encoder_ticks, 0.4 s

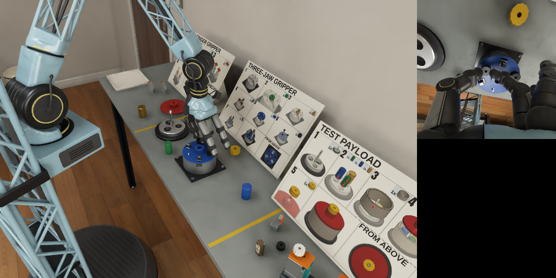R joints 0 30 -45 128 37 36 28, 451 -301 103, 0 0 -100, -17 -99 0, 13, tips 0 -20 175, 30 114 165, 0 16 177, -30 115 165. Torso joints 536. Camera -240 -891 784, 62 49 -61, 63 -78 0
2043,2387,1537,3508,2473,2453,2361,13,0,-20,175,30,114,165,0,16,177,-30,115,165,536

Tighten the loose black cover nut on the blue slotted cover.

1952,2449,1417,3509,2586,2507,2808,0,0,-17,174,30,114,166,0,11,175,-30,115,165,536
